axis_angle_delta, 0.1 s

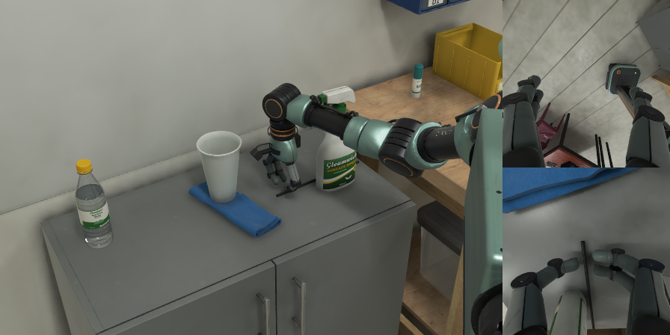R 510 -582 23, 0 0 -100, 70 -71 0, 17, tips 0 -18 130, 12 16 130, -12 16 131. L 402 578 459, 0 0 -100, 0 -100 0, 126, tips 0 75 145, 12 -74 147, -12 -74 147. Camera 222 686 979, 23 -79 -57, -97 -26 -3

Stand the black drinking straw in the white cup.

right position: -0.1 0.0 -0.5; rotation: 0.24 -0.62 0.75 0.7; gripper: 1.7; thumb: 0.0 0.0 0.0; index: 0.0 0.0 0.0; middle: 0.0 0.0 0.0
left position: 0.0 0.0 0.0; rotation: 0.23 -0.97 -0.09 0.1
